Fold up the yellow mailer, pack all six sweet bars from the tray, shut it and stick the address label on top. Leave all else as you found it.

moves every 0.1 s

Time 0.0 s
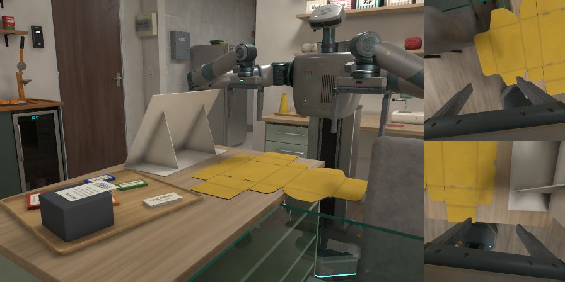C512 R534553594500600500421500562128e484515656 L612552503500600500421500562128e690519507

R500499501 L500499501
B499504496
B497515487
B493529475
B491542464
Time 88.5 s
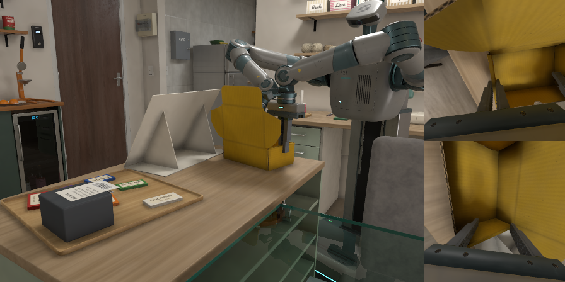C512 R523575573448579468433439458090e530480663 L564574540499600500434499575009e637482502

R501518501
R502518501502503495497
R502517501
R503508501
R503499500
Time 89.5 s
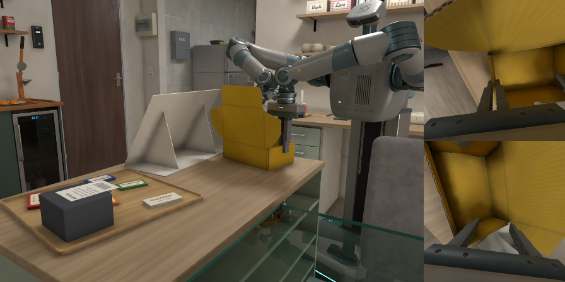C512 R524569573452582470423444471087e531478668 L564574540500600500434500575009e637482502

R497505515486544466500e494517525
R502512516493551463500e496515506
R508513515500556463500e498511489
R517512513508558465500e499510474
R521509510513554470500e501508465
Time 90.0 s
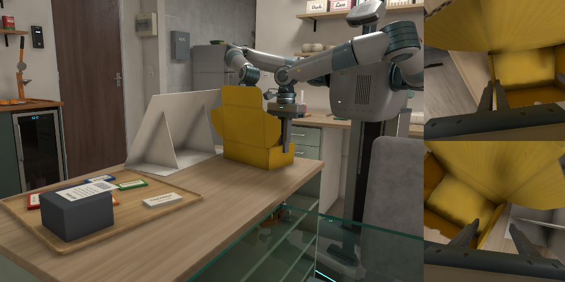C512 R525573580484598487414492550087e529483670 L564574540500600500434500575009e637481502

R518504505511537480500
R510502502506519490500
hold
hold
R501499500
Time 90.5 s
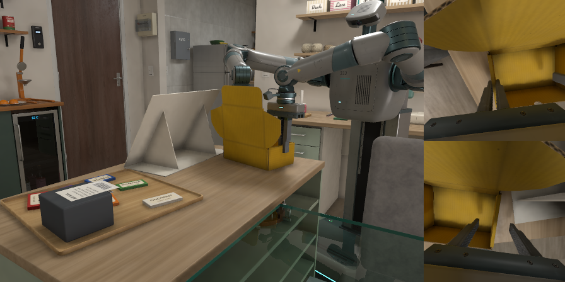C512 R529574582500600500435500576087e529485664 L564574540500600500434500575009e637481502

R501499500500499500460 L501503500500500500504
R501499500500499500460
R501499500500500500460
R501500500500500500460
hold
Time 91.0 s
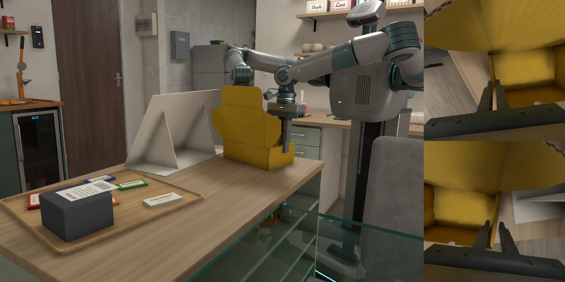C512 R529574581500600500434500575012e529485664 L564574540500600500434500575009e637481502

hold
R501499500 L501502500
R501494500 L501495500
R501486499500500500497 L501485499
R501468496500500501497 L501466495
R501451490500501501500 L500449490500501500500e509476501
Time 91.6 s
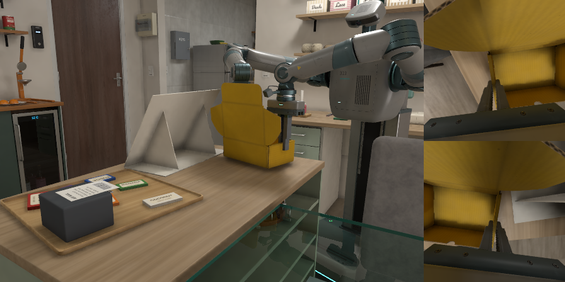C512 R529570581500600500434500575009e530483665 L564570539500600500434500575009e638479502

R503440480500503501500 L499439477500503500500e513474499
R503436470500504500500 L497435466500504500500e515475498
R503432466500504500500 L496432462501504500500e514477499
R502430468500504500500 L496430464501504500500e511477502
R502434474500503501500 L497434471500503500500e507479505
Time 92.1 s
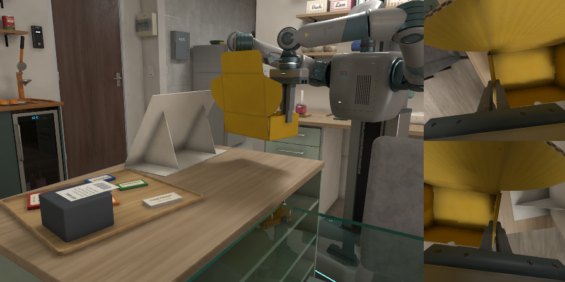C512 R529545571500600500438500578009e535470655 L563545528500600500438500578009e644467502

R502442480500503501500 L498442477500502500500e503482507
R502458486 L499457484500502500500
R501473491 L499472490
R501486495 L500485495
hold
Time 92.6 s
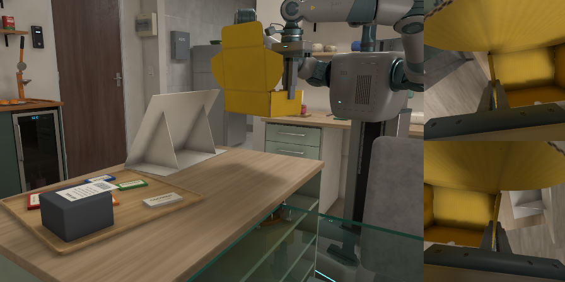C512 R530524563500600500440500580009e541462648 L562525519500600500440500580009e646461504

L501497500
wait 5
R502499501 L501499502
hold
hold
R501499501
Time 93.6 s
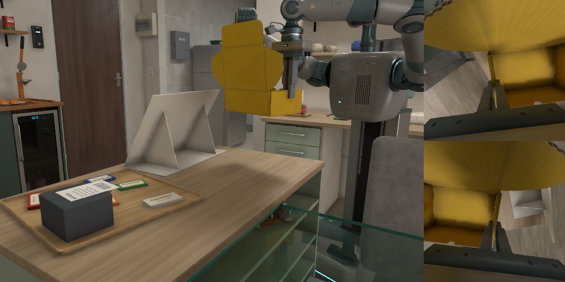C512 R530524563500600500440500580009e541462648 L562524519500600500441500580009e646461504

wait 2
R501497500 L501497501
R501492500e501493497 L501492501e497495501
R501484500e501485497 L501484501e497487501
R502476501e501478497 L501475501e497479502
R502469501e501476496 L502469501e497476503
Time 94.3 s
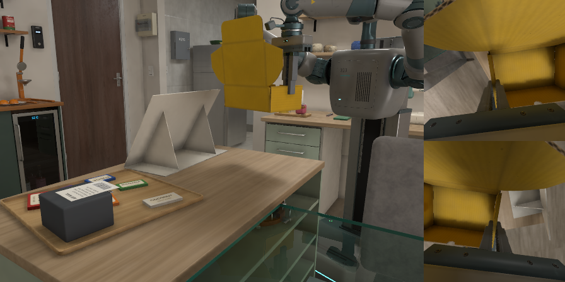C512 R530520563500600500440500580009e541457648 L562520519500600500440500580009e646456504

R501470501e501476496 L501469501e497476502
R501471500e501476496 L501470501e497477502
R501475500e500478497 L501475501e496479501
R501476500e500478497 L501475501e497479501
R501476501e500478497 L501476501e496479501
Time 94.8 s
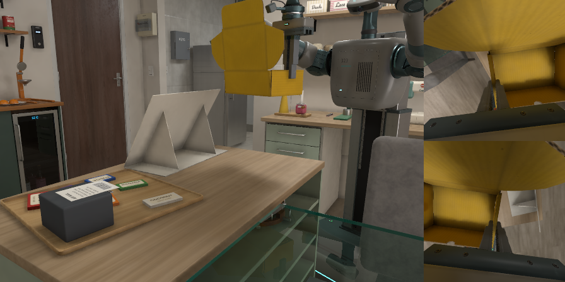C512 R530508563500600500440500580009e541446648 L562508519500600500440500580009e646445504

R501476501e500478497 L501475501e496479501
R501475501e500478497 L501474501e496479501
R501475501e500478496 L501474501e496478501
R501476501e499478496 L501476501e497479500
R501480501e498480497 L501480501e497480499
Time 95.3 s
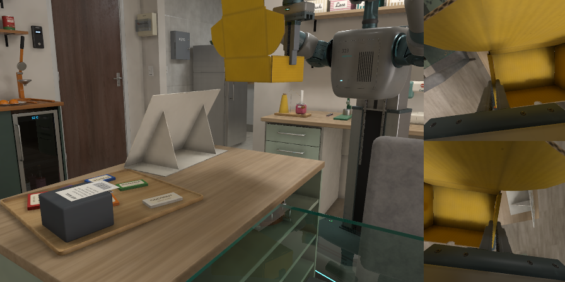C512 R530498563500600500440500580009e541435648 L562498519500600500441500580009e646434504

R501487500e499487497 L501487501e497487499
hold
hold
hold
hold
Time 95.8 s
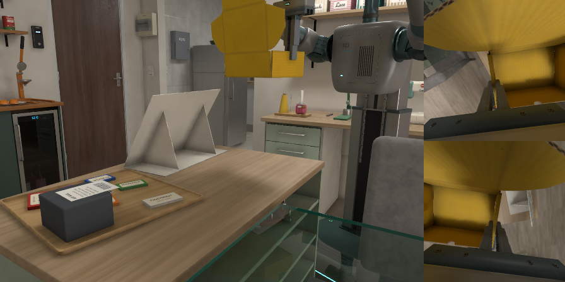C512 R530494563500600500440500580009e541431648 L562494519500600500440500580009e646431504

hold
hold
B500499501
B500495503
B500490506
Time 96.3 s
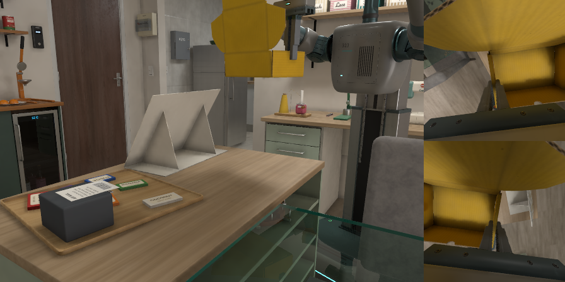C512 R530494563500600500440500580009e540431648 L562494519500600500440500580009e646431504

B500485509
B499480511
B499475514
B500471517
R501499502 B500467519
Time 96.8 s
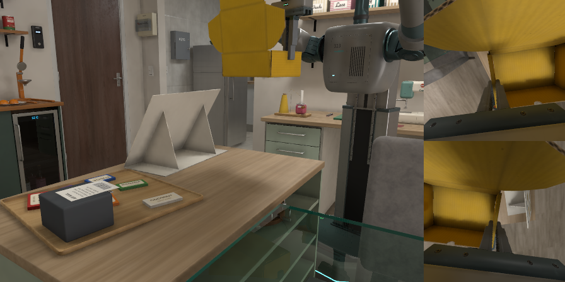C512 R527494565500600500436500577009e534431651 L561494523500600500437500577009e646431512

B500463522
B500458525
B500454527
B500450529
B500447531
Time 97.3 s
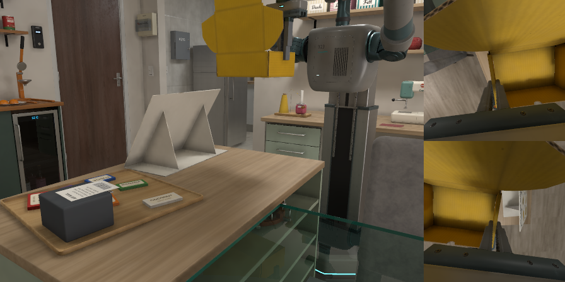C512 R520494569500600500429500570009e519431655 L558494531500600500429500570009e644431527

B500443533
B500440535
B500437537
B501435538
B501432539
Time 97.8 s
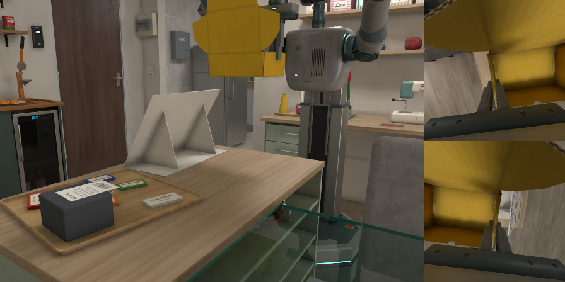C512 R510494574500600500420500560009e499431658 L554494541500600500420500560009e639431548

B501430541
B501428542
B501427543
B501425544
B501424544
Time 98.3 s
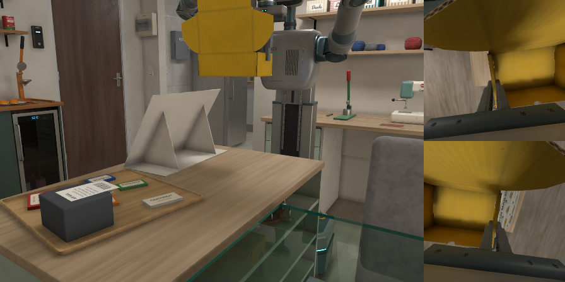C512 R498494577500600500411500546009e474431659 L546494551500600500412500547009e629431572

B501423545
B501423545
R501499501500500500500 B501423545
B501424545
B501424545
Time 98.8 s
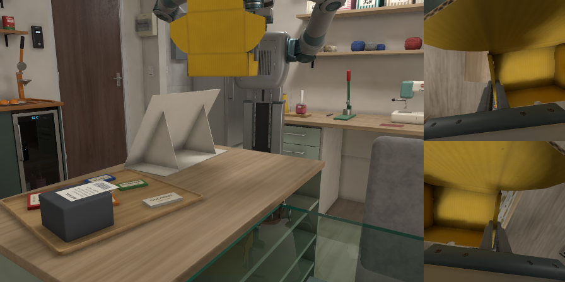C512 R485494579500600500405500531009e447431655 L536494561500600500405500531009e615431595

B501425544
B501426543
B501427542
B501429541
B501431540
